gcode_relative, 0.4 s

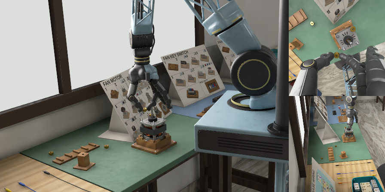R 533 -207 997, 0 0 -100, -72 -70 0, 14, tips 0 -20 175, 30 101 175, 0 16 177, -30 95 176. Base. Camera -184 1257 1524, 42 -86 -29, -90 -42 -6

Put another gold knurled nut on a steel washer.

G91 G1 X-19.5 Y-12.4 Z-7.9 A0.2 B-0.2 C14.9 S0.0
